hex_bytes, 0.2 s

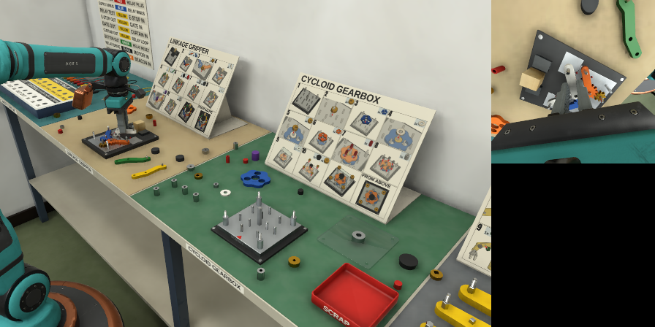R -414 589 1263, 0 100 0, -10 0 -99, 15. Base. Camera 1498, 0 50 87, 100 0 0

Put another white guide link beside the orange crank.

803800815800800800FFF800800800
